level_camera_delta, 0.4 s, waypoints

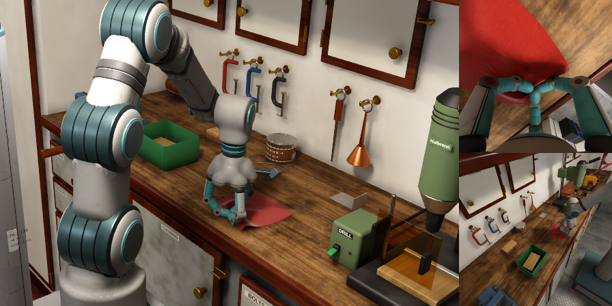R 40 760 1286, 0 100 0, -64 0 -77, 2, tips 0 -15 158, 12 6 160, -5 1 160. Camera 758, 2 41 91, 100 -5 0

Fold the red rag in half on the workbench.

R494483503500500500498t500506496i488494491m512495490
